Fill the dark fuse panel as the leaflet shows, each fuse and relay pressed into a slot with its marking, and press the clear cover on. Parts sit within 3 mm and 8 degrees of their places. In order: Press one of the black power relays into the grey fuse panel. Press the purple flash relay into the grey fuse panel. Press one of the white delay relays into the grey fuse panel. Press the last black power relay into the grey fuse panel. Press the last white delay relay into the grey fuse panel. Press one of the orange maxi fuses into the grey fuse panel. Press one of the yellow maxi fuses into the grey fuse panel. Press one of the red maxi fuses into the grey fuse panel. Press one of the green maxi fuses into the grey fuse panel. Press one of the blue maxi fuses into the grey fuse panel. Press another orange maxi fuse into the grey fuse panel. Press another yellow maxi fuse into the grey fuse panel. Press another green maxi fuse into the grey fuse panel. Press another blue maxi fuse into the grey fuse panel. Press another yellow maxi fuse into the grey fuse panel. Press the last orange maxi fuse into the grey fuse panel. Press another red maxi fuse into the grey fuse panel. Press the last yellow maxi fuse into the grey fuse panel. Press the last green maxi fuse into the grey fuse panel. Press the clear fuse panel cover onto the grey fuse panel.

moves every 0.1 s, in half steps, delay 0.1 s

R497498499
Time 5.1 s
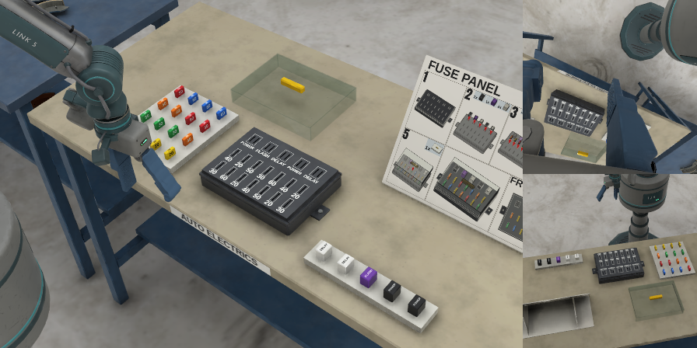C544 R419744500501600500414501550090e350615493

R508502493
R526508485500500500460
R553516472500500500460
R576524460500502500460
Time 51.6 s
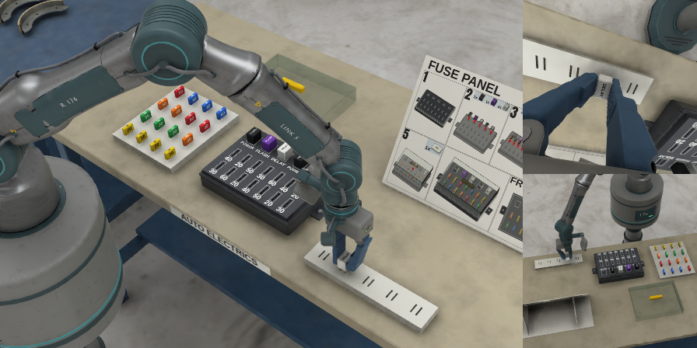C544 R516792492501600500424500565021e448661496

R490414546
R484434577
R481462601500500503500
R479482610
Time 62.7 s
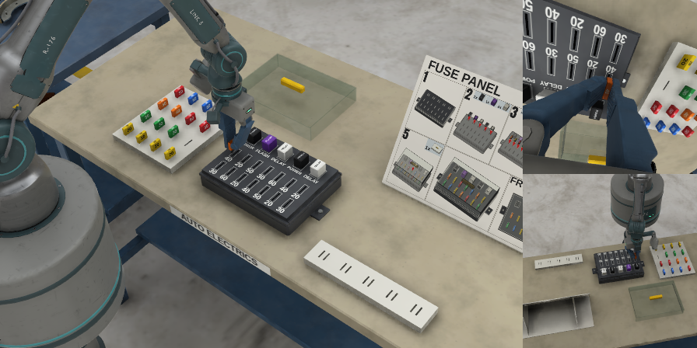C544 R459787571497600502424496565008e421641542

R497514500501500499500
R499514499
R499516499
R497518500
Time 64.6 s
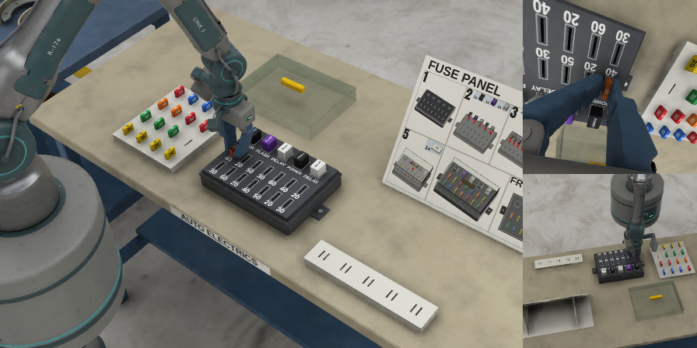C544 R459790571497600503424496565016e422642543

R496458501
R480460505
R458466511500500500503
R431480517
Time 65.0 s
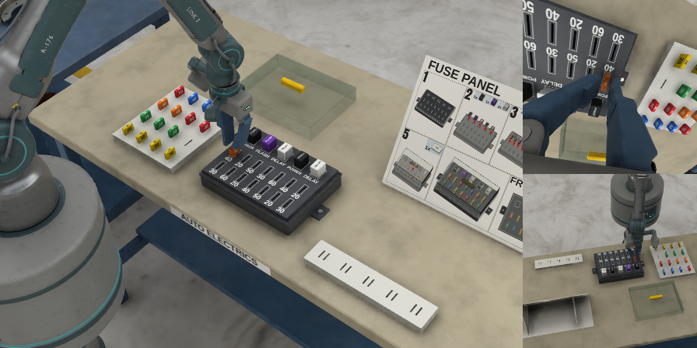C544 R457783572497600503425496566016e416637542

R411490521499500499500
R400496524497500497500
R398498525
R398504524499500499500
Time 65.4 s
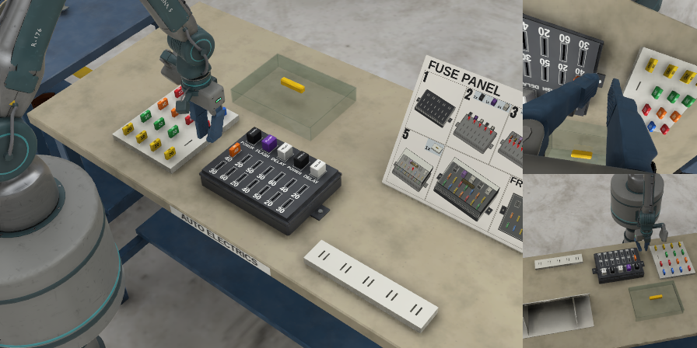C544 R439781577499600502425498566019e406632546

R404512521497500500500
R422528518497498500500
R444544512
R471546506
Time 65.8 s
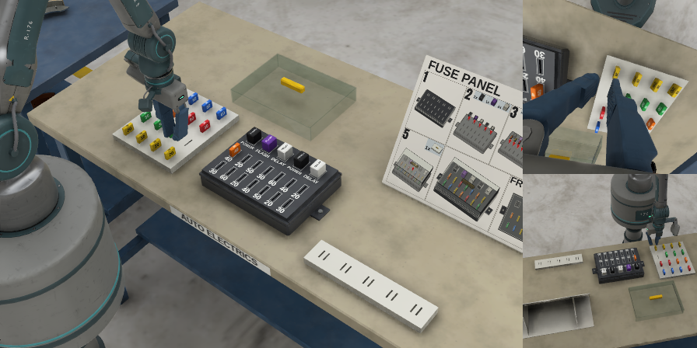C544 R421785581501600500424501565019e400634554

R487534500
R496516498
R497504497
hold
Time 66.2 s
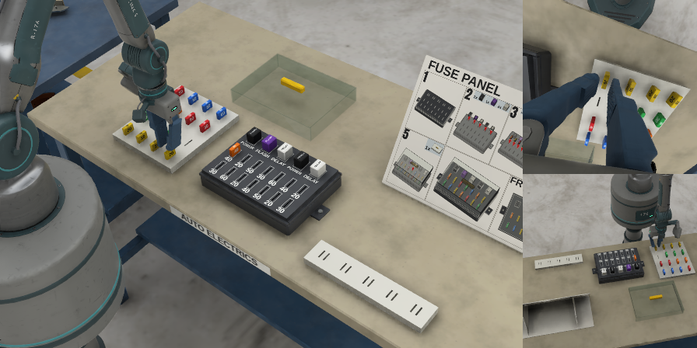C544 R418792582500600500424500565019e401637558

hold
hold
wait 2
R500498497
hold
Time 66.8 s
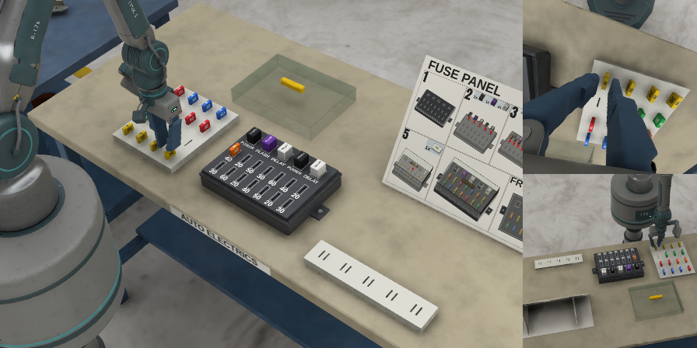C544 R418792581500600500424500565019e401637558

hold
hold
R500506500
R500518500
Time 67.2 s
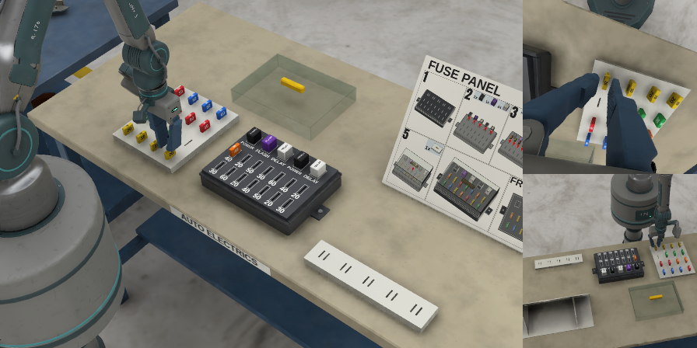C544 R419792581500600500424500565019e402638558

R502528499
R502530499
R500524497
R500514497
